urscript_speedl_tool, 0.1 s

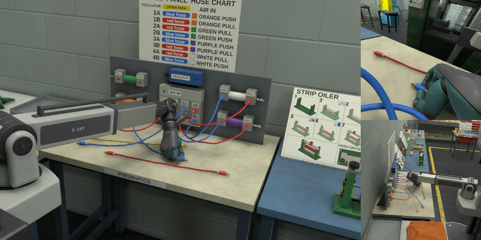R 31 724 1328, 41 91 -7, -28 5 -96, 0, tips 18 37 103, 19 59 102, 7 33 79, -8 30 72, -17 31 63. Base. Camera 719, 2 38 93, 100 -4 0

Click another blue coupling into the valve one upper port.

speedl(in_tool([0.000, 0.000, 0.000, 0.00, 0.00, 0.00]), a=5)
rq_move(255)
set_thumb([0.001, 0.007, -0.015])
set_index([0.000, 0.000, 0.000])
set_middle([0.000, -0.003, -0.013])
set_ring([0.001, -0.003, -0.012])
set_little([-0.004, 0.004, -0.014])
set_base([0.000, 0.000, 0.00])
